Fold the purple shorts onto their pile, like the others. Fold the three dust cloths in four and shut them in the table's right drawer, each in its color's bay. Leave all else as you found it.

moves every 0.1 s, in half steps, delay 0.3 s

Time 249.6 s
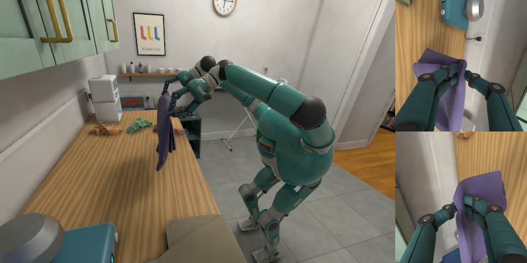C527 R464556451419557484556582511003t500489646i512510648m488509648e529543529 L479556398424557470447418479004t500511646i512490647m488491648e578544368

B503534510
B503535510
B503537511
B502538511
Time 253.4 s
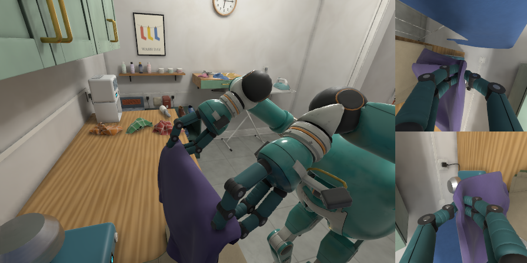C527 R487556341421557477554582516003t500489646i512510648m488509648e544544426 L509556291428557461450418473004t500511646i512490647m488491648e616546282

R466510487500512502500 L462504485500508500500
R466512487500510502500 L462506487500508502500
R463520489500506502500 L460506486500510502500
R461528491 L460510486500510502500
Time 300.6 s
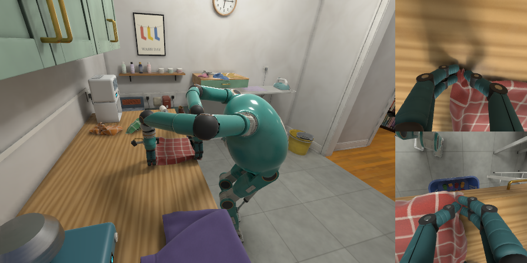C527 R503635445505598480525480405000t500491646i512502647m488503648e497571531 L445636432499600500475500597007t500513645i512489647m488487646e507567391

Lt500495500i500505500m500504500
Lt500495500i500506500m500505500
Lt500494500i500506500m500505500
Lt500499499i500507499m500506499
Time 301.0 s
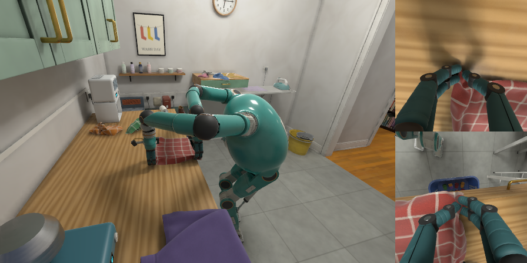C527 R503635445505598480525480405000t500491646i512502647m488503648e497571531 L445636432499600500475500597001t500510646i512493647m488491647e507567391

Li500503498m500507499
Li500503498m500508499
Lt500492497i500507497m500504498
Lt500485494i500512495m500509495
Lt500478490i500517492m500513493
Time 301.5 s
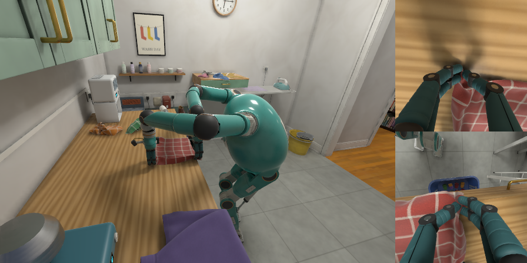C527 R503635445505598480525480405000t500491646i512502647m488503648e497571531 L445635432499600500475500597000t500511647i512495648m488493648e507567391

Lt500477488i500519491m500515492
R496498501 L498504500
R494488501500500498500 L498496500500500498500
R493480503 L498484500
R495474505 L500474500
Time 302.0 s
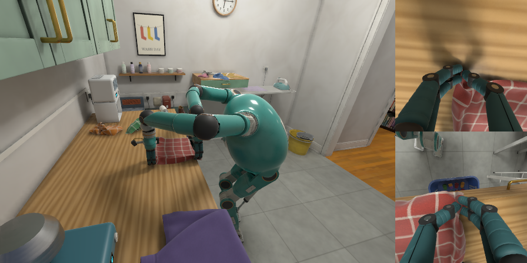C527 R503635445505598480525480405000t500491646i512502647m488503648e497571531 L445635432499600500475500597000t500509646i512495648m488495647e507567391

R498470510502500500500 L502468502
R498470512504500501500 L499468504
R496474511504500501500 L499472506
R496478511 L499478506
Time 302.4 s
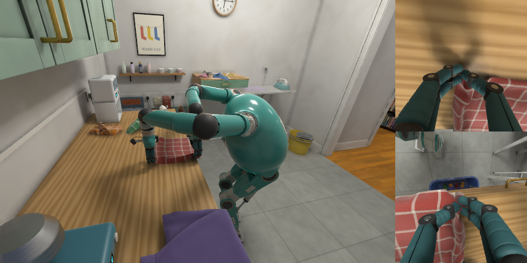C527 R501631445506598480525480405000t500491646i512502647m488503648e497569532 L445632432500600500475500597000t500509646i512495648m488495646e507566391

R499486508502500500500 L499486504
R499494504 L500494502
hold
hold
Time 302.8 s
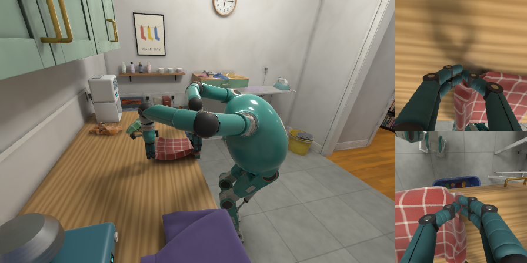C527 R501625448505598483525482405000t500491646i512502647m488503648e497566533 L445626433500600500475500597000t500509646i512495648m488495646e507565392

R500490502 L495490503
R499478504 L493478505
R497470506e505478507 L493470507500500502500
R497468507 L495466507
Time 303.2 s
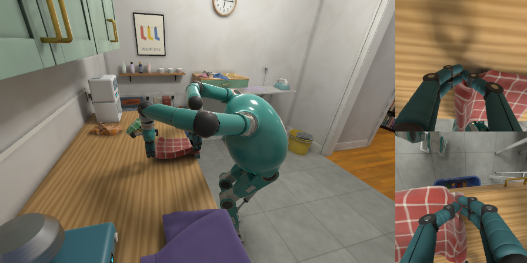C527 R501624449505598483525483405000t500491646i512502647m488503648e497566533 L445625433500600500475500597000t500509646i512495648m488495646e507564392

R496462509 L493462507500498502500
R496458511 L490458510
R498452512 L490452512497500504500
R497450514500498502500 L490450512
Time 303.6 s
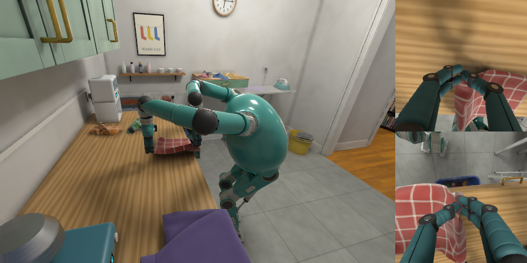C527 R500618450505598483525483405000t500491646i512502647m488503648e498562534 L444619435499600500475500597000t500509646i512495648m488495646e506563393

R495446513 L489446514499500504500e494474519
R493444515 L489444516499500504500e494474521
R495442517 L491440517497500504500
R494442519e509472516 L490440519497500504500
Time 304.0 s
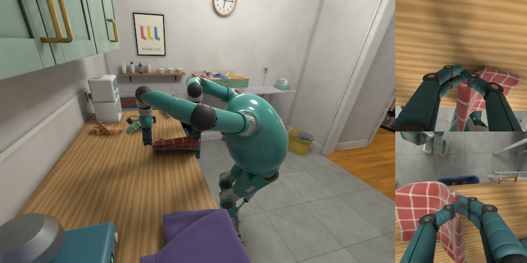C527 R499608452504598483526482405000t500491646i512502647m488503648e498557537 L441609437497600499474500597000t500509646i512495648m488495646e505560396

R494440519498500500500e510468520 L490438519495500505500
R494438519496500497500 L492438521495500505500
R496438522 L492440521495498503500
R494440521498500500500 L490440520495498503500
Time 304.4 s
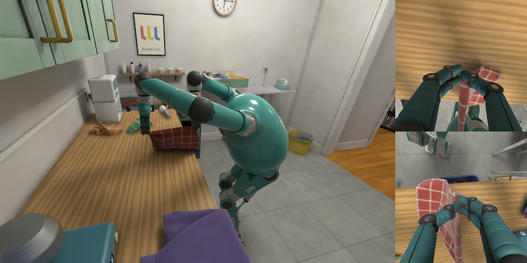C527 R498595456504598483526482405000t500491646i512502647m488503648e500552539 L439596441494600498474501597000t500509646i512495648m488495646e503554401

R494442519498500500500 L490442519497500504500
R494444519496500499500 L492444519497500506500
R494448519 L494446519495500505500
R496452520498500500500e512476510 L494448521495500503500
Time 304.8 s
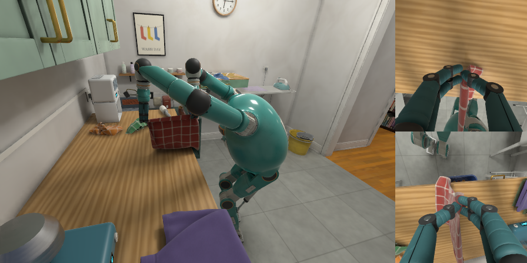C527 R497581461505598481526480405000t500491646i512502647m488503648e502546543 L437582445491599494473503596000t500509646i512495648m488495646e500549408

R497454518 L492452519497500504500
R495458517498500500500 L495458517497500504500
R495464515 L495462513497500504500
R497468514 L495466513497500504500
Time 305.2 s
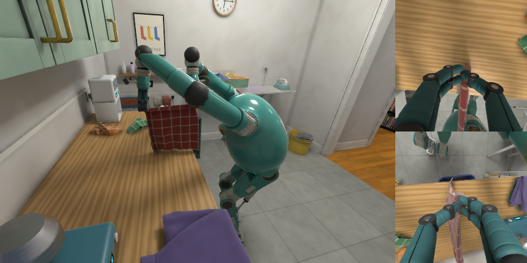C527 R495570465505598479526478406000t500491646i512502647m488503648e504542545 L436570449488599492473505596000t500509646i512495648m488495646e498544416

R498472512498500500500 L498470512
R498476510 L498476510498500502500
R499486506 L497486506
hold
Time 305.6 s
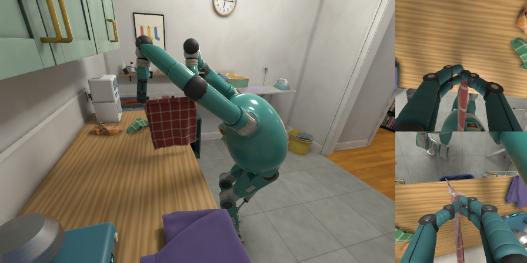C527 R494561468506597478526477406000t500491646i512502647m488503648e506539546 L435561453486598490473506596000t500509646i512495648m488495646e498540423

hold
hold
hold
hold
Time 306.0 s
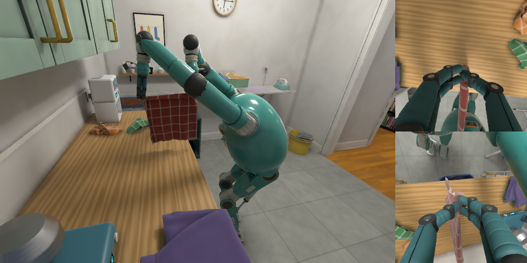C527 R494558470506597477526476406000t500491646i512502647m488503648e507537547 L434558454485598489473507596000t500509646i512495648m488495646e497538426

hold
hold
hold
hold
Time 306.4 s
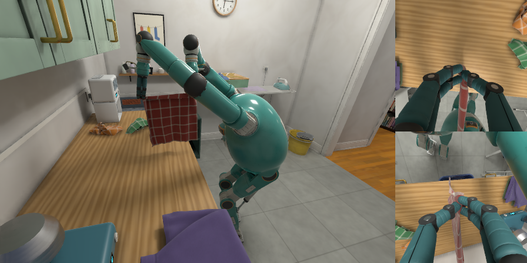C527 R494558470506597477526476406000t500491646i512502647m488503648e507537547 L434558454485598489473507596000t500509646i512495648m488495646e497538426

hold
hold
hold
hold
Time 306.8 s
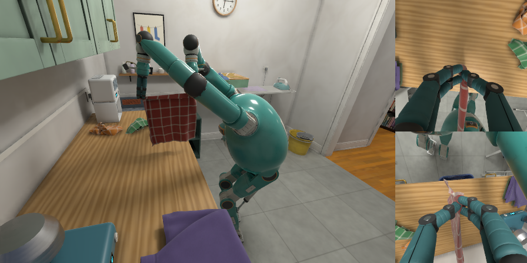C527 R494558470506597477526476406000t500491646i512502647m488503648e507537547 L434558454485598489473507596000t500509646i512495648m488496646e497538426

hold
hold
hold
hold
